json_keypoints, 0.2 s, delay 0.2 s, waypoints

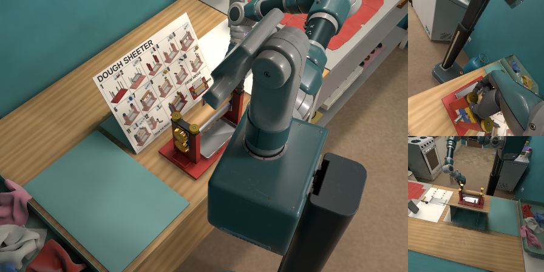R 257 -477 196, -1 0 -100, -24 97 0, 13, tips 12 26 124, 17 64 125, 6 44 69, -10 42 61, -22 41 55. Base. Camera -39 460 1220, 25 -55 -80, -91 -41 0
{"arm": {"points": [258.1, -476.9, 316.2, 261.2, -492.8, 196.2, 253.3, -460.6, 196.3], "thumb": [11.7, 25.9, 124.2], "index": [17.3, 63.7, 125.3], "middle": [6.4, 44.4, 69.0], "ring": [-9.8, 42.3, 61.0], "little": [-21.8, 40.8, 55.2]}, "base": [0.0, 0.0, 0.000]}

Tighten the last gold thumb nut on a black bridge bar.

{"arm": {"points": [257.6, -475.9, 316.9, 261.3, -496.2, 197.0, 251.5, -456.9, 196.9], "thumb": [14.3, 21.1, 123.9], "index": [14.8, 68.9, 125.1], "middle": [6.4, 44.4, 68.6], "ring": [-9.8, 42.3, 61.1], "little": [-21.2, 40.9, 53.9]}, "base": [0.0, -0.1, -0.001]}
